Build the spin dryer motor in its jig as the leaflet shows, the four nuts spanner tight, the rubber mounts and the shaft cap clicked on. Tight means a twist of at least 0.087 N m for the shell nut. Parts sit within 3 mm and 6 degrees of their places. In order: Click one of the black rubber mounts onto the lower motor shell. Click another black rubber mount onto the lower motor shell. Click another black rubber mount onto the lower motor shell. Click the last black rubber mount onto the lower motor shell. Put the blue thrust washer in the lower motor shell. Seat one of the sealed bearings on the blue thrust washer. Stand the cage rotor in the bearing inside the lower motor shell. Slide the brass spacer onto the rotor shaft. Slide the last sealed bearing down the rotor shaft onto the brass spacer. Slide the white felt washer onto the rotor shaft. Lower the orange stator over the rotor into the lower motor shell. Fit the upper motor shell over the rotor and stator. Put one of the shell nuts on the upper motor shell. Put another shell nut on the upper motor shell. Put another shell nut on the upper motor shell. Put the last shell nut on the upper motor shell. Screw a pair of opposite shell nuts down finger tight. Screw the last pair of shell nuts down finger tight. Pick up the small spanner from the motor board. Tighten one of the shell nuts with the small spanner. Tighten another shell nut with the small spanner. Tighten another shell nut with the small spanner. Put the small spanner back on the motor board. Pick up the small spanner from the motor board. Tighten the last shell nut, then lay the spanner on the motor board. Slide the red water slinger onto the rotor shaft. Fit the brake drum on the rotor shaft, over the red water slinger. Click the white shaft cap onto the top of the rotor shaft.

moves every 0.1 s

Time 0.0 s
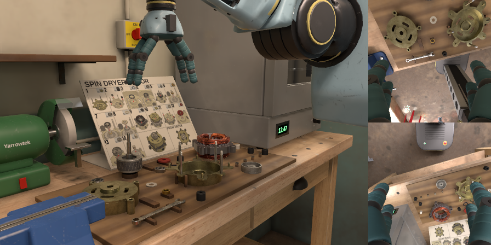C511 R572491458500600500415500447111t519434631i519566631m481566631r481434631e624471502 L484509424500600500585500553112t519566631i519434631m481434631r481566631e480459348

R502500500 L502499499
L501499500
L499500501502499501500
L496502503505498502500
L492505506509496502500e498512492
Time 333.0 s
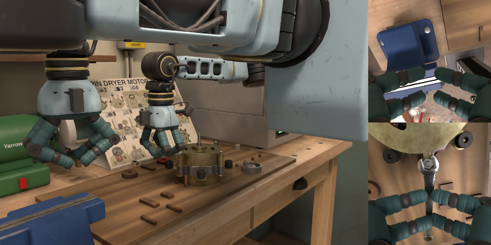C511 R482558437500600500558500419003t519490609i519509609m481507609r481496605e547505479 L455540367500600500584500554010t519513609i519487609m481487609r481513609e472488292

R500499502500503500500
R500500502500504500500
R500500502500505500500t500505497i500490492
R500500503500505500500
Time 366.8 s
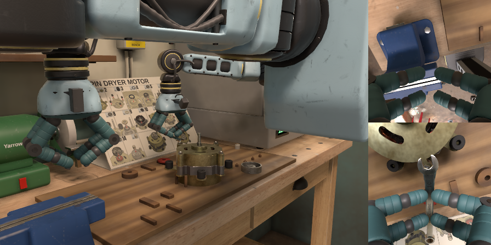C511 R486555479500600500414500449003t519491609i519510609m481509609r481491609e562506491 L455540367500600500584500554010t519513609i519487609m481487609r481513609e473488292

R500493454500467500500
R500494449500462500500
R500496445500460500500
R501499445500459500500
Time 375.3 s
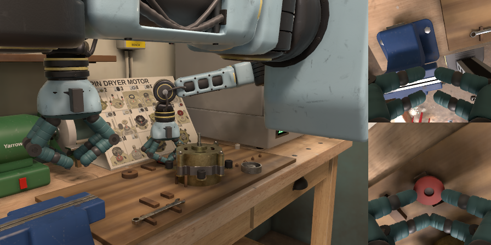C511 R481576486500600500595500530027t519478609i519521609m481506608r481494608e557505488 L455540367500600500584500554010t519513609i519487609m481487609r481513609e473488292

R506471494
R510460489
R518452481
R524450473
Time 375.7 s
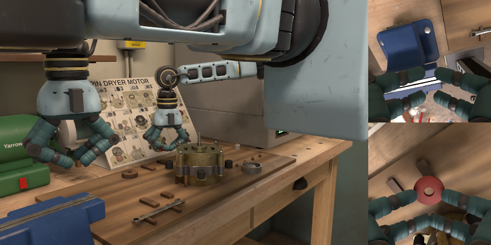C511 R484564483499600500595501530027t519478609i519521609m481506608r481494608e560500491 L455540367500600500584500554010t519513609i519487609m481487609r481513609e473488292

R530454465
R534459459
R537464455499501499500
R537469455
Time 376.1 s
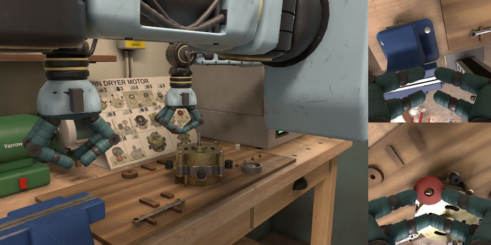C511 R494549470499600500595501530027t519478609i519521609m481506608r481494608e567495496 L455540367500600500584500554010t519513609i519487609m481487609r481513609e473488292

R534476458
R530484464
R523497473
R516507482
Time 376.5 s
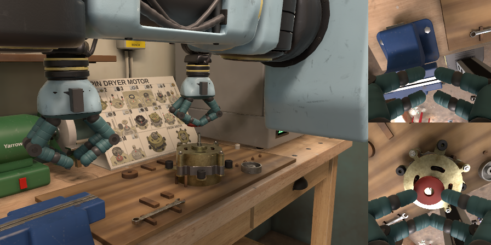C511 R505543457499600500596501529027t519478609i519521609m481506608r481494608e570493497 L455540367500600500584500554010t519513609i519487609m481487609r481513609e473488292

R509510490
hold
hold
hold
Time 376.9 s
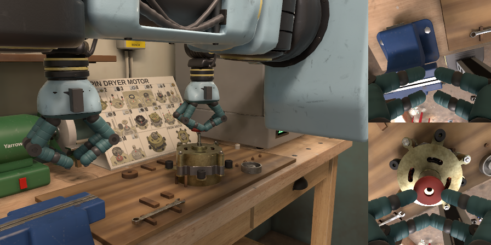C511 R507546455500600499596500529027t519478609i519521609m481506608r481494608e570494497 L455540367500600500584500554010t519513609i519487609m481487609r481513609e472488292

hold
R502500499
R503500499501500500500
R503501498
R503503499
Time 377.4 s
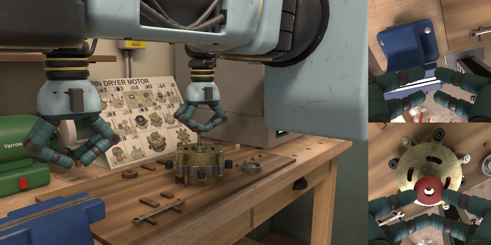C511 R507546454500600500596500529027t519478609i519521609m481506608r481494608e570495497 L455540367500600500584500554010t519513609i519487609m481487609r481513609e473488292

R502505499
R502507500
R501507500
R501507500
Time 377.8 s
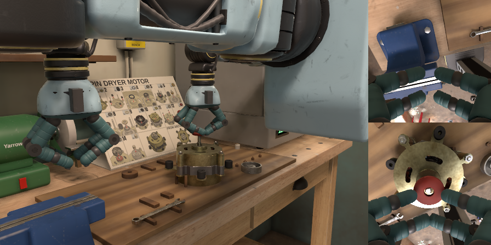C511 R507548454500600500596500529027t519478609i519521609m481506608r481494608e570495497 L455540367500600500584500554010t519513609i519487609m481487609r481513609e473488292

R501506500
R502506500
R502507500
R502507500
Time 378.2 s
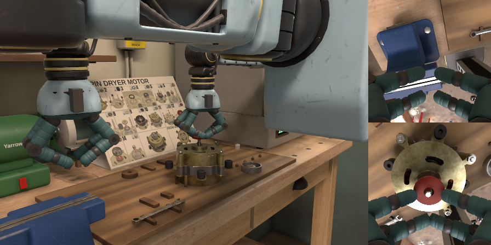C511 R507551454500600500596500529027t519478609i519521609m481506608r481494608e570496497 L455540367500600500584500554010t519513609i519487609m481487609r481513609e473488292

R501507500
R501507500
R501507500
R502506500
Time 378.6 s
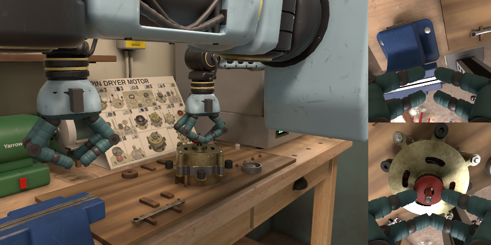C511 R507553454500600500596500529027t519478609i519521609m481506608r481494608e570498497 L455540367500600500584500554010t519513609i519487609m481487609r481513609e473488292

R502506500
R502507500
R502506500
hold
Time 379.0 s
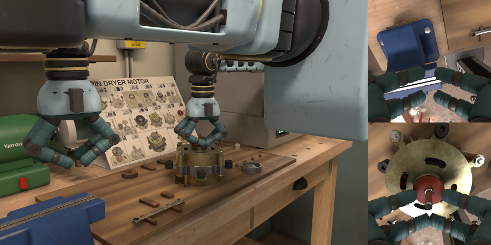C511 R507555454500600500596500529027t519478609i519521609m481506608r481494608e571499497 L455540367500600500584500554010t519513609i519487609m481487609r481513609e473488292

hold
R501500500
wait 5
R502499500i500493496m500496497
R502497500t500502499i500497498m500498499r500502499
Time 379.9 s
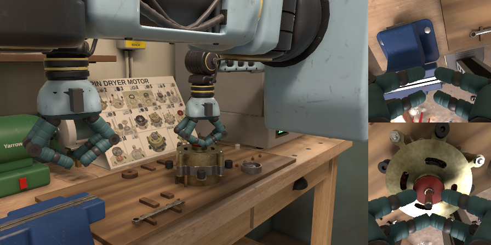C511 R507555454500600500596500529027t519478609i519521609m481506608r481494608e571499497 L455540367500600500584500554010t519513609i519487609m481487609r481513609e473488292

R502491500t500499500i500501500m500501500r500499500
R503484501t500498500i500503500m500503500r500497500
R509474504500501500500t500496502i500504501m500505500r500495500
R516468508500502500500t500489508i500511507m500519502r500483503
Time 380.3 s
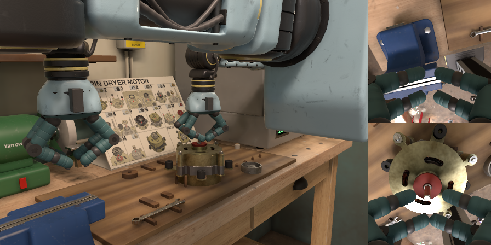C511 R508551454500600500596500529031t519476609i519523609m481508608r481491608e571497497 L455540367500600500584500554010t519513609i519487609m481487609r481513609e473488292

R528474514500504500500t500486511i500513509m500525508r500476508
R538487520500505500500t500493505i500508506r500479508
R547506525500506499500
R551522527500507499500t500502498
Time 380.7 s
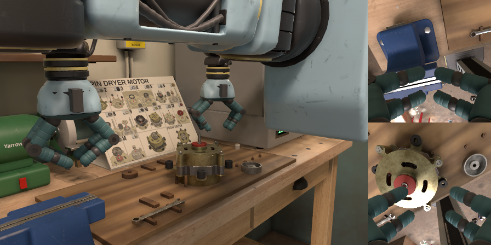C511 R519545460499600500597501524052t519465618i519533617m481531616r481469616e584494501 L455540367500600501584499554010t519513609i519487609m481487609r481513609e473488292

R553534527500507499500
R551540526500507499500
R546545523500506499500r500499500
R538546519500505499500
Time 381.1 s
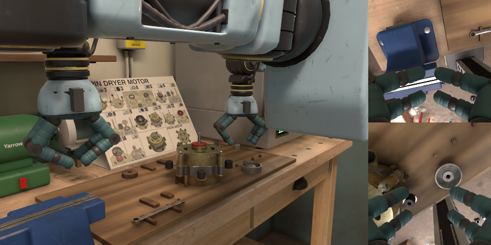C511 R536558470500600500599500516050t519466617i519533617m481533616r481467617e605497500 L455540367500600501584500554010t519513609i519487609m481487609r481513609e473488292

R528542514
R519533509500502500500
R511520505
hold
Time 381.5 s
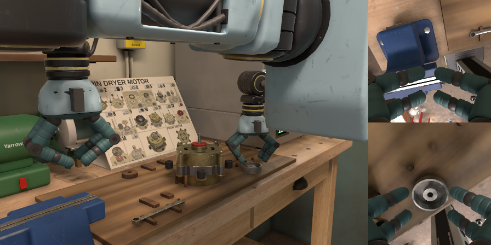C511 R543570474500600499599500513050t519466617i519533617m481533616r481467617e614499498 L455540367500600500584500554010t519513609i519487609m481487609r481513609e472488292

R502503500
hold
hold
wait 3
R500499499
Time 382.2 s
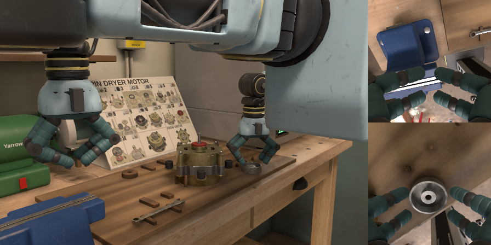C511 R544571474500600500599500513050t519466617i519533617m481533616r481467617e614500498 L455540367500600500584500554010t519513609i519487609m481487609r481513609e472488292

hold
hold
hold
R500505500500501500500
R500511500
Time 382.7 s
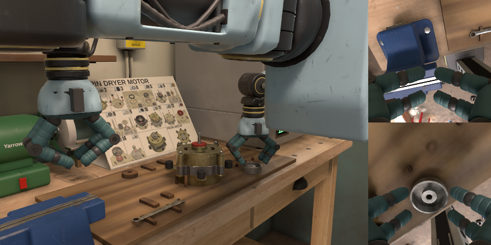C511 R543571474500600500599500513050t519466617i519533617m481533616r481467617e614500498 L455540367500600500584500554010t519513609i519487609m481487609r481513609e472488292

R500515499
R501515499
R501511499
R501505500501500501500
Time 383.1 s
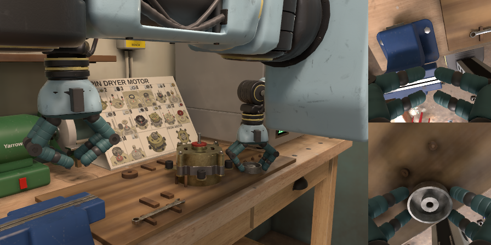C511 R543577474501600499599499512050t519466617i519533617m481533616r481467617e613502498 L455540367500600500584500554010t519513609i519487609m481487609r481513609e472488292

R501501500
hold
R501500499500500500500
Rt500506495i500494495m500494495r500506495
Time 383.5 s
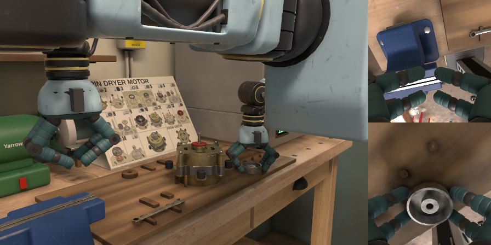C511 R543577474500600500599500512050t519467617i519533617m481533616r481467617e613502498 L455540367500600500584500554010t519513609i519487609m481487609r481513609e472488292

R501499500
Rt500505496
Rt500501500i500498500m500498500r500502500
R501500499t500505499i500492499m500492498r500508499
Rt500509497i500486496m500486495r500514496
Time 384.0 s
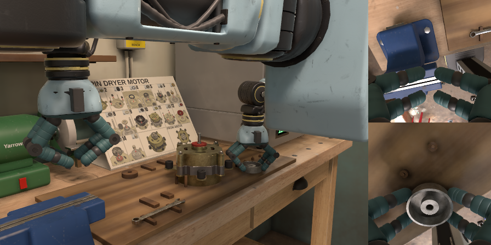C511 R543577474500600500599500512042t519471613i519529614m481530614r481471614e613502498 L455540367500600500584500554010t519513609i519487609m481487609r481513609e472488292

Rt500510496i500484494m500483493r500515494
hold
Rm500485493
hold
R500498500
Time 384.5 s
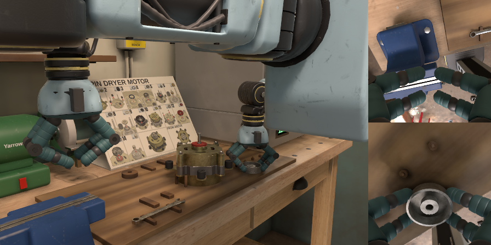C511 R543577474500600500599500512039t519473613i519528614m481527613r481472614e613502498 L455540367500600500584500554010t519513609i519487609m481487609r481513609e472488292

R500492500
R498484499
R493472497e493491503
R485462493e485489506
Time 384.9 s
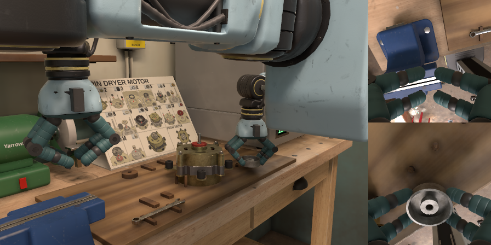C511 R542571473500600500599500512039t519473613i519528614m481527613r481472614e612500498 L455540367500600500584500554010t519513609i519487609m481487609r481513609e472488292

R474455489
R463454485
R456455483
R452457481
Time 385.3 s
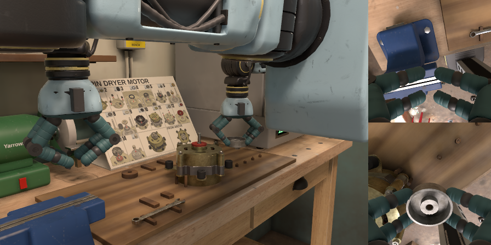C511 R529555468500600500599500512039t519473613i519528614m481527613r481472614e600497501 L455540367500600500584500554010t519513609i519487609m481487609r481513609e472488292

R451459480
R451462480
R455470481
R461480483
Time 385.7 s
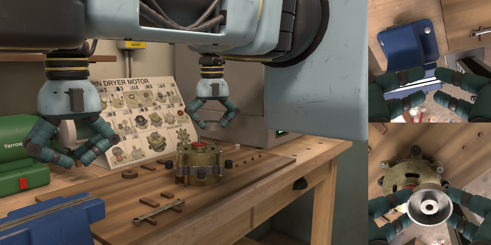C511 R512543462501600500599499512039t519473613i519528614m481527613r481472614e580494500 L455540367500600500584500554010t519513609i519487609m481487609r481513609e472488292

R472496488
R482507492
R491510496
hold
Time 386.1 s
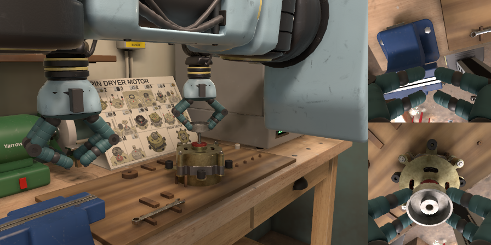C511 R505545459501600500599499512038t519473613i519528614m481527613r481472614e571495497 L455540367500600500584500554010t519513609i519487609m481487609r481513609e473488292

hold
hold
R502500500
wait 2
Rt500508498i500486493m500487494r500515493
R503500501
hold
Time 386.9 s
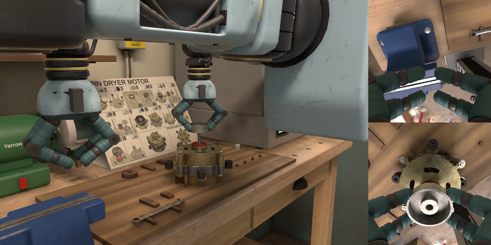C511 R505545459500600500599500512038t519473613i519528614m481527613r481472614e571495497 L455540367500600500584500554010t519513609i519487609m481487609r481513609e473488292

hold
hold
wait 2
R501499499499500500500
R501500499
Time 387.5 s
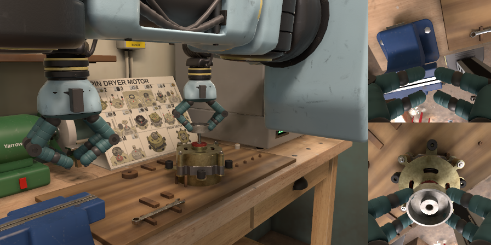C511 R505545459500600500599500512037t519474613i519528614m481526613r481472614e571495497 L455540367500600500584500554010t519513609i519487609m481487609r481513609e473488292

R501502499
R502505499
R502506500
R502506500
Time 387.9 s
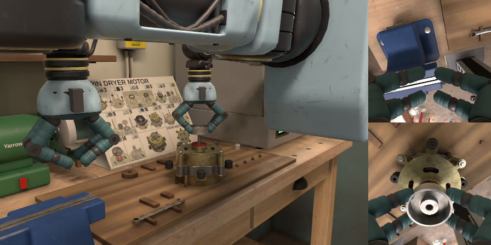C511 R505546459500600499599500512037t519474613i519528614m481525613r481472614e571496497 L455540367500600500584500554010t519513609i519487609m481487609r481513609e473488292

R501505500
R501505500
R501506500
R502506500
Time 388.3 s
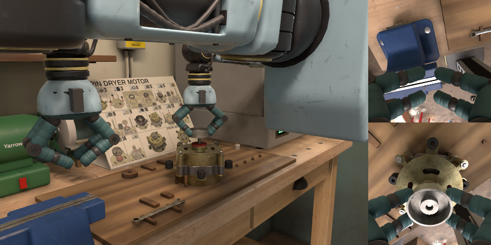C511 R505549459500600499599500512038t519473613i519527614m481526613r481472614e571497497 L455540367500600500584500554010t519513609i519487609m481487609r481513609e473488292

R502506500
R502505500
R501505500
R501506500
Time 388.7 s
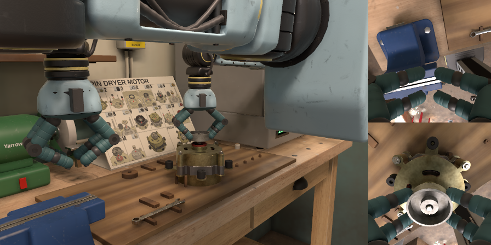C511 R505551459500600499599500512039t519472614i519528614m481527613r481472614e572498497 L455540367500600500584500554010t519513609i519487609m481487609r481513609e473488292

R501506500
R502505500
hold
hold
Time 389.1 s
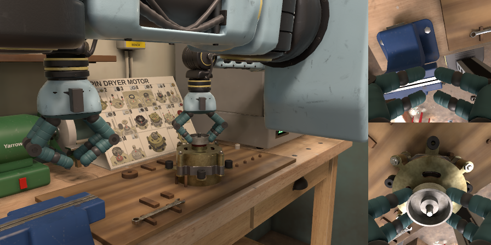C511 R505552459500600499599500512039t519472614i519527614m481527613r481472614e572498497 L455540367500600500584500554010t519513609i519487609m481487609r481513609e473488292

hold
R501499500501500500500t500504498i500493497m500493498r500508497
R501498500t500501500i500501500m500501500r500501500
R502492500t500496503i500504503m500504503r500496503
R503485502500498500500
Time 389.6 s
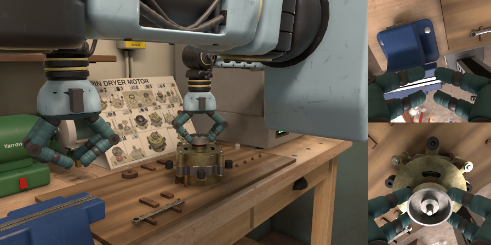C511 R505552459500600500599500512043t519471615i519530615m481530614r481471615e571498497 L455540367500600500584500554010t519513609i519487609m481487609r481513609e473488292

R506477509499493500500
R511474518498486500500
R517480529496478499500m500501501
R523490539495470498500t500499500i500501500r500499500
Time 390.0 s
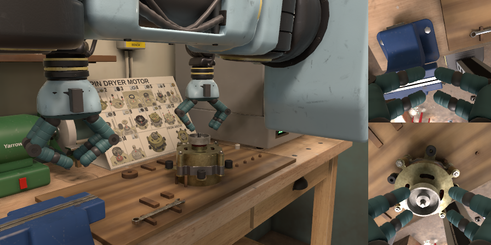C511 R508544464501600498597500526047t519468617i519532617m481532616r481468617e576495499 L455540367500600501584500554010t519513609i519487609m481487609r481513609e473488292

R526502547494465497500m500501501
R528510551494462496500m500501500
R529516552494460495500t500499500i500501500m500501500r500499500e530498504
R529518552495460495500i500501500e523500502
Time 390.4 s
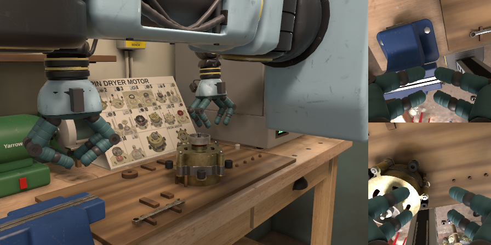C511 R517546481507599492577500564049t519467617i519532617m481533617r481467617e588495501 L455540367500600500584500554010t519513609i519487609m481487609r481513609e473488292

R528519552496460495500e518500501
R529519552497460494500
R528519551497459494500
R529519551498459493500
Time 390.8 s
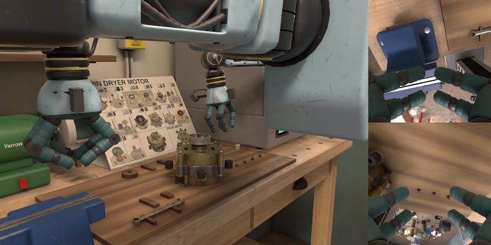C511 R527553499517598493538500592050t519467617i519533617m481533617r481467617e594495502 L455540367500600500584500554010t519513609i519487609m481487609r481513609e473488292

R528520551499459493500
R529520551500459493500
R529520551501460493500
R528520551502460493500
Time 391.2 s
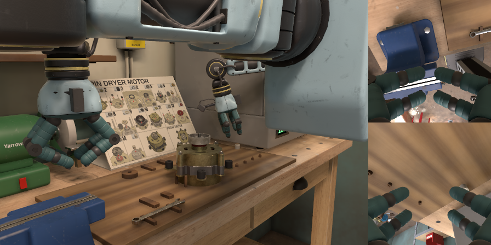C511 R537560517527596501491501600050t519467617i519533617m481533617r481467617e596496501 L455540367500600500584500554010t519513609i519487609m481487609r481513609e473488292

R527521549503461493500
R526523546504463494500
R521523537504469496500
R516520527503477497500
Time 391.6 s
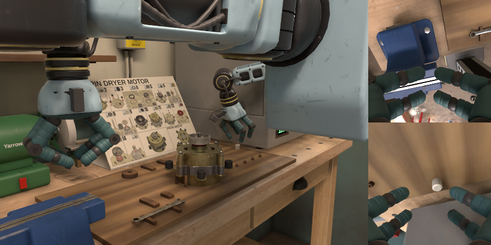C511 R545568533530594516450501586050t519467617i519533617m481533617r481467617e600497501 L455540367500600500584500554010t519513609i519487609m481487609r481513609e473488292

R509513515502487498500
R504506506502494499500
hold
hold
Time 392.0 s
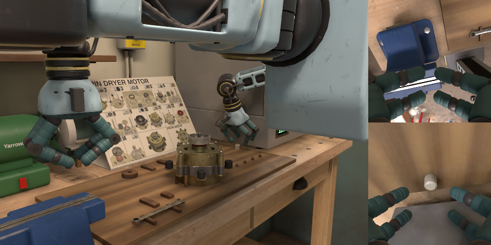C511 R548571537529593521440500580050t519467617i519533617m481533617r481467617e600497501 L455540367500600500584500554010t519513609i519487609m481487609r481513609e473488292

hold
hold
hold
R499499499
hold
